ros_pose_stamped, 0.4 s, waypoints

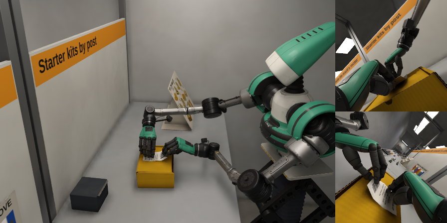R 590 -143 90, 6 38 -92, 4 92 38, 0, tips 15 46 122, 23 52 126, 4 49 125, -12 51 121, -28 53 109. L 524 -142 102, 84 -10 -53, -53 6 -85, 0, tips 15 -40 123, 20 -50 125, 4 -51 125, -12 -47 120, -28 -49 109. Base. Camera 648 1073 809, -10 -92 -38, -99 11 0
right_pose: {position: {x: 0.5898, y: -0.1432, z: 0.0901}, orientation: {x: 0.026, y: 0.980, z: 0.195, w: 0.027}}
right_gripper: {position: 0.0000}
right_thumb: {thumb_x: 0.0148, thumb_y: 0.0462, thumb_z: 0.1223}
right_index: {index_x: 0.0226, index_y: 0.0518, index_z: 0.1257}
right_middle: {middle_x: 0.0039, middle_y: 0.0492, middle_z: 0.1247}
right_ring: {ring_x: -0.0123, ring_y: 0.0509, ring_z: 0.1215}
right_little: {little_x: -0.0277, little_y: 0.0528, little_z: 0.1093}
left_pose: {position: {x: 0.5242, y: -0.1421, z: 0.1020}, orientation: {x: -0.581, y: 0.655, z: -0.362, w: 0.321}}
left_gripper: {position: 0.0000}
left_thumb: {thumb_x: 0.0151, thumb_y: -0.0402, thumb_z: 0.1232}
left_index: {index_x: 0.0196, index_y: -0.0502, index_z: 0.1250}
left_middle: {middle_x: 0.0042, middle_y: -0.0511, middle_z: 0.1251}
left_ring: {ring_x: -0.0125, ring_y: -0.0469, ring_z: 0.1201}
left_little: {little_x: -0.0276, little_y: -0.0488, little_z: 0.1090}
base: {forward: 0.0000, left: 0.0000, turn_left: 0.000}

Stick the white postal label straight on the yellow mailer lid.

right_pose: {position: {x: 0.6066, y: -0.1449, z: 0.0840}, orientation: {x: 0.026, y: 0.981, z: 0.192, w: 0.025}}
right_thumb: {thumb_x: 0.0170, thumb_y: 0.0604, thumb_z: 0.1160}
right_index: {index_x: 0.0199, index_y: 0.0403, index_z: 0.1207}
right_middle: {middle_x: 0.0047, middle_y: 0.0450, middle_z: 0.1220}
right_ring: {ring_x: -0.0123, ring_y: 0.0506, ring_z: 0.1219}
left_pose: {position: {x: 0.5244, y: -0.1422, z: 0.1019}, orientation: {x: -0.582, y: 0.654, z: -0.361, w: 0.320}}
left_thumb: {thumb_x: 0.0171, thumb_y: -0.0572, thumb_z: 0.1172}
left_index: {index_x: 0.0200, index_y: -0.0372, index_z: 0.1195}
left_middle: {middle_x: 0.0045, middle_y: -0.0463, middle_z: 0.1229}
left_ring: {ring_x: -0.0119, ring_y: -0.0445, ring_z: 0.1188}
left_little: {little_x: -0.0276, little_y: -0.0487, little_z: 0.1090}
base: {forward: 0.0001, left: -0.0001, turn_left: 0.001}
